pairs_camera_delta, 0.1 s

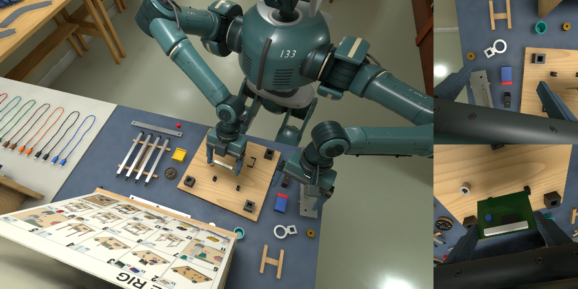R 22 66 743, -7 76 65, 88 35 -32, 89. L 212 134 632, -10 69 71, -83 -46 33, 108. Base. Camera 805, -6 -51 -86

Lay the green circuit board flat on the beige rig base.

R: position x=+4 y=+16 z=-1 rotation rx=-11.7 ry=-7.3 rz=+3.1 grip=-10 | L: position x=+2 y=+27 z=-16 rotation rx=+0.8 ry=+0.6 rz=-0.4 | base forward=+0 left=+0 turn_left=+0.0
